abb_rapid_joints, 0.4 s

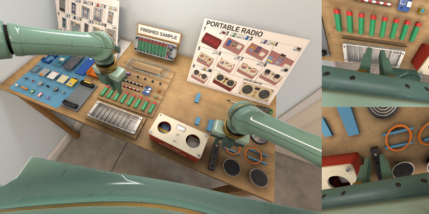R joints 42 43 -72 113 81 -104 111, 341 -181 59, 0 0 -100, -21 -98 0, 21. L joints 89 46 -110 95 106 -79 56, 467 259 139, 0 0 -100, -30 -95 0, 18. Torso joints 416. Base. Camera 109 12 638, 52 9 -85, 17 -99 0
T_ROB_R: MoveAbsJ [41.9,42.8,-72.4,113.3,81.2,-103.8,110.7], vmax, fine, tool0;
T_ROB_R: g_MoveTo 21.0;
T_ROB_L: MoveAbsJ [88.7,45.8,-110.3,95.4,105.8,-78.7,56.2], vmax, fine, tool0;
T_ROB_L: g_MoveTo 17.6;
Set_torso [415.8];
Set_base [0.0,0.0,0.0];

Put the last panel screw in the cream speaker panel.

T_ROB_R: MoveAbsJ [39.4,41.2,-72.7,108.8,76.7,-99.7,107.0], vmax, fine, tool0;
